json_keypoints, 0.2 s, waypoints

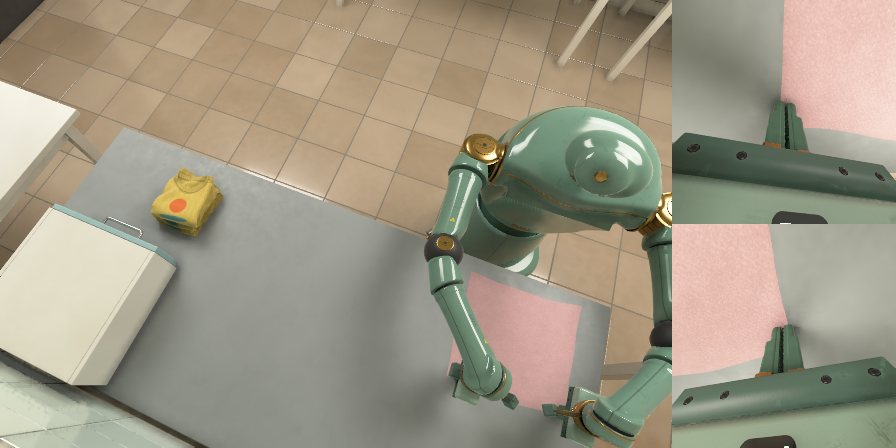R 719 -103 13, -2 1 -100, 100 0 -2, 2. L 706 139 13, -2 0 -100, -100 1 2, 2. Base. Camera 851 -365 1060, -35 -17 -92, -38 92 -2
{"right": {"points": [721.9, -103.8, 133.3, 708.3, -102.9, 13.6, 730.6, -102.8, 13.1]}, "left": {"points": [708.4, 139.5, 133.3, 695.3, 139.4, 13.5, 717.2, 139.3, 13.1]}, "base": [0.0, 0.0, 0.000]}

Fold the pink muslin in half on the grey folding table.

{"right": {"points": [723.3, -104.3, 131.3, 710.5, -103.0, 11.6, 730.5, -103.0, 11.1]}, "left": {"points": [709.0, 138.1, 131.3, 694.1, 139.2, 11.5, 720.1, 138.8, 11.1]}, "base": [0.1, 0.2, 0.000]}
